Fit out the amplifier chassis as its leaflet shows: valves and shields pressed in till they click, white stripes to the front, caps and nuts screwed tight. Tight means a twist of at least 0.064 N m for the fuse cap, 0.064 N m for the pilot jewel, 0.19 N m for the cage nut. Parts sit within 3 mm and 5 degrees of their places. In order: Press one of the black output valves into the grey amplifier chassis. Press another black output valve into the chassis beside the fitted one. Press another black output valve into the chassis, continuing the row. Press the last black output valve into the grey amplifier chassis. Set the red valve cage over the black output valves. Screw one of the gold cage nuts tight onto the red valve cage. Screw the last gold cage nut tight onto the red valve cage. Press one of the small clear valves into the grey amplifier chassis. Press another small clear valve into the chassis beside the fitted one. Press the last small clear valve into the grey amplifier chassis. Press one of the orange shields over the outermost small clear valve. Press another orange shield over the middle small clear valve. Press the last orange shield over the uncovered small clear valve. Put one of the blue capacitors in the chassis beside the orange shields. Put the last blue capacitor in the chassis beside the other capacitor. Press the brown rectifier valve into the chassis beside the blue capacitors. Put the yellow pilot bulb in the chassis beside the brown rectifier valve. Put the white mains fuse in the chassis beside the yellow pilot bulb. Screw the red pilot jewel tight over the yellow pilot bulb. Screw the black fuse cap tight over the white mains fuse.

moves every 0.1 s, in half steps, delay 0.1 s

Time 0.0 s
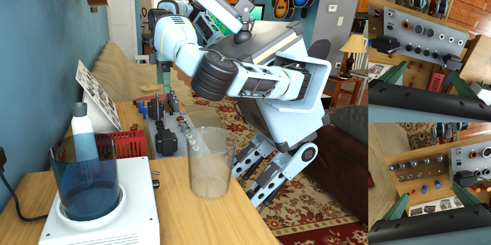C523 R471559555500600500526500404110e513496619 L482561466500600500527500404110e519536405

hold
R500494500 L500494500
R500480500e506478498 L500480500e498496506
R502464500500500502500e510456495 L502462500500500502500e498484508
R502450500e512446495 L502450500e499470510
R502444500e512446495 L502444500e501462512
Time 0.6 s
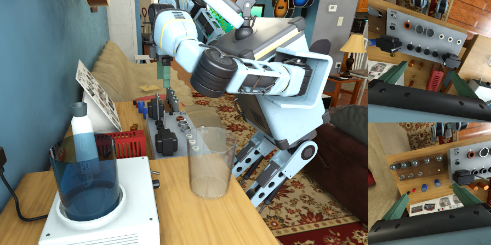C523 R471553555499600500527500404110e514492619 L482555466499600500527500404110e519534406

R500450500500500500500e510450495 L500450500e503460510
R500456500e508452496 L500454500e506458506
R500458500e506454496 L500460500e508460506
R500458500e506452496 L500458500e510458507
R500462500e506452494 L500464500e510460507
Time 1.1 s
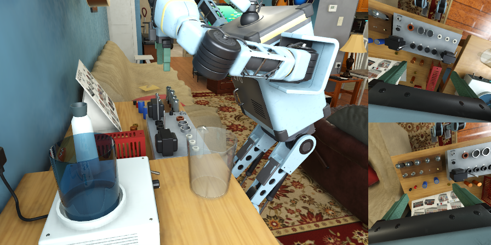C523 R471539555499600500527500404110e517478617 L482541466499600500527500404110e520523408

R498472500e502454494 L498472500e512464505
R496490500500500498500e496468494 L498492500500500498500e510480503
R496504500 L498504500
hold
hold
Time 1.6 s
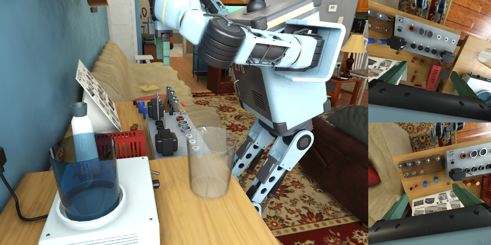C523 R470536555500600500527500404110e517469615 L482538466500600500527500404110e522516409

hold
hold
hold
R496498502500500502500
R490498505498502506500
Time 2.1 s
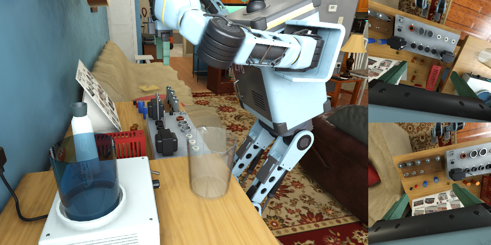C523 R470535555500600500527500404110e517469616 L482538466500600500527500404110e522516409

R483498509497502510500
R477498513497502514500e511500511
R471498514495502518500e517500515 L500500500
R465496518493502522500e519502519
R459494522493502524500e521504523
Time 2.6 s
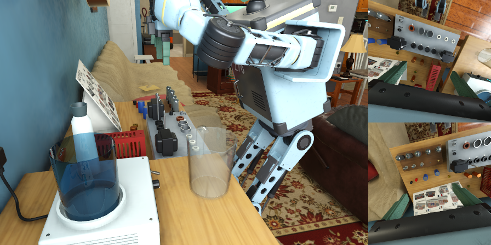C523 R465535558488599497525500403110e519469618 L482538466500600500527500404110e522516409

R455492526493500528500e523506525
R452490528490500532500e526508529
R450484527490498534500e528510532
R448480529490496538500e530514534
R448478529490494540500e532518536
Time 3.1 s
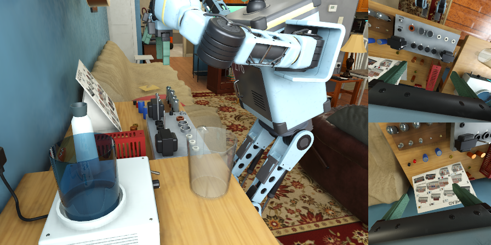C523 R452532565461591488526499403110e526471626 L482538466500600500527500404110e522516409

R451470525488492541500e532520536
R455466522488488543500e532524538
R459460518490484546500e532528538
R465454510491480548500e532530536
R474448503491476550500e532534536
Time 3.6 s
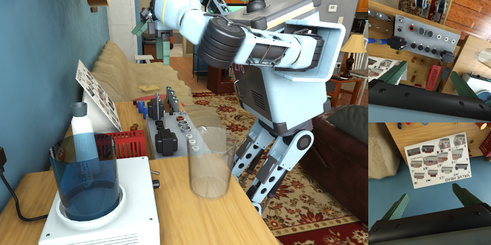C523 R439523571431567473537501407110e534477636 L482538466500600500527500404110e522516409

R482442497493472554500e530536534
R493436490497468556500e526538531
R505432482501466556500e522538529
R515430477507462558500e519540527
R527430473511460563500e517542525
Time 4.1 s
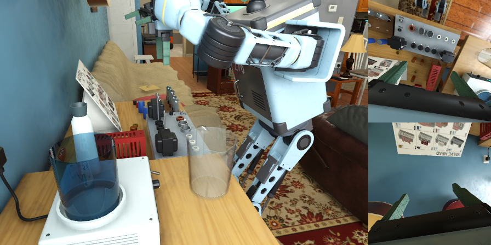C523 R437507568418527449557523421110e541487644 L482537466500600500527500404110e522516409

R540434472515460563500
R552440469519460565500
R562450467522458567500e507542518
R570466468526458567500e505540516
R576480470531458566500e503536514
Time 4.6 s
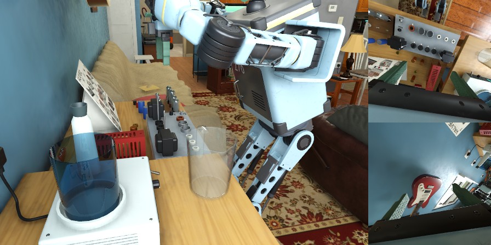C523 R450491560439493421554570453110e545497650 L482538466500600500527500404110e522516409

R582496472533458566500e501536512
R581516478535460564500e499534510
R579532482537460560500e496534508
R577546488539458560500e492532506
R570564496541458556500e492532506
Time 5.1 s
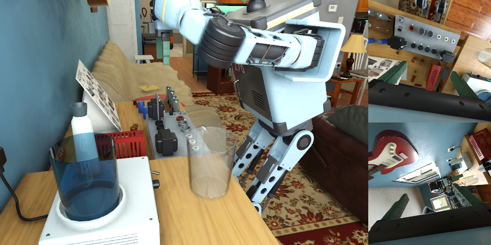C523 R472494554478497403511599495110e546506653 L482538466500600500527500404110e522516409

R562572505543460554500e490528503
R551580513545462550500e486532503
R543584520546462546500e484526501
R532586530546464542500e482524499
R522586537546466538500e482524499
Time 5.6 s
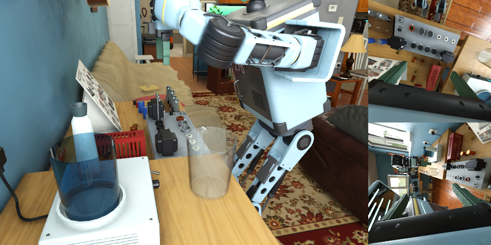C523 R487515557507534406460587528110e543514654 L482538466500600500527500404110e522516409

R512584545548468537500e482522499
R503578550548470533500e480522499
R497568556546472531500e480518497
R491562558545474526500e480516497
R487554559545478522500e478514497
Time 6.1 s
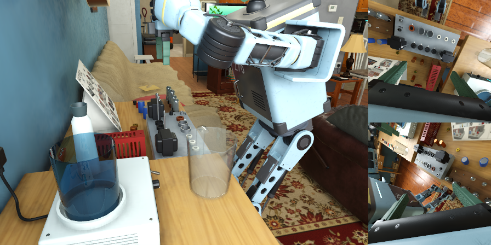C523 R488536570513573433426553543110e539519653 L482538466500600500527500404110e522516409

R485544561543480520500
R483536559541484516500
R481528557539486514500
R481520553535488512500
R483514551532490510500
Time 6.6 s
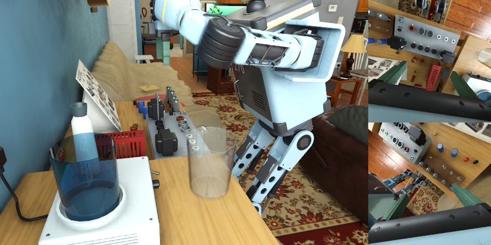C523 R484546586508594467413522543110e534522652 L482538466500600500527500404110e522516409

R486510545530492510500
R486504541528494507500
R488502535524494505500
R488500529520496505500
R491500524516498505500
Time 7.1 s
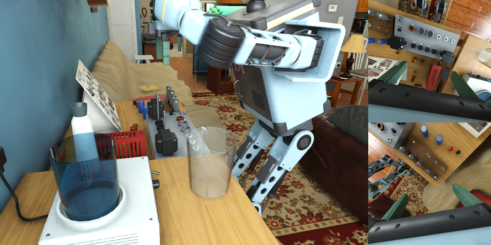C523 R480548597502600491409506541110e531523651 L482538466500600500527500404110e522516409

R495498520512498503500
R497498514510498503500
R498498508
hold
hold
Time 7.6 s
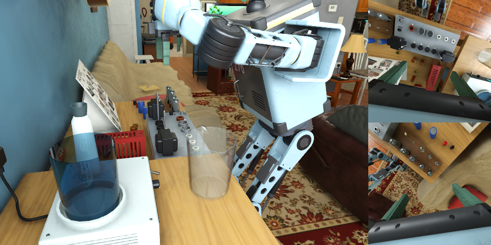C523 R479547601500600500408500540110e529524650 L482538466500600500527500404110e522516409

R500516500500494500460 L513502485500504500500e513492481
R500536500500488498460 L528502467500510500500e530482458
R502558500500480498460 L545504446500516500500e552470435
R502576500500472500460 L560506429500520500500e572464420
R502596498500464502464 L573506416500524500500e595456413
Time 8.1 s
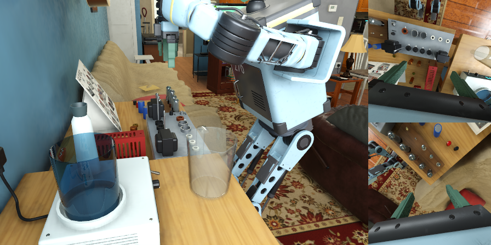C523 R479557601501600500404501529073e532523651 L489539457500600500518500402110e528512401

R502606496500460500500 L579506410500526500500e613452414
R502604496500462500500 L581506408500526498500e612476422
R500596498500466500500 L581506408500526498500e608510430
R500580500500474502500 L579504408500526498500e607526438
R500566502500484500500 L579506408500526498500e607532450
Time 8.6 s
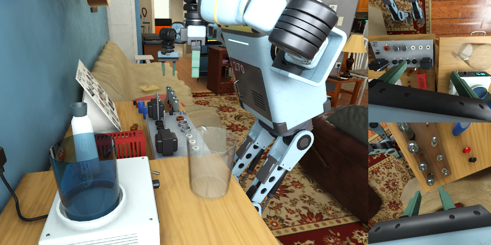C523 R479584601501600500400501496044e535523653 L510540433499600500494500400110e557506379

R500546504500492500500 L579504408500526500500e612534458
R500532502 L573506414498526500500e606534470
R500516500 L562504425498522498500e591528481
R500506500 L549504439498518498500
L536504458498512500500
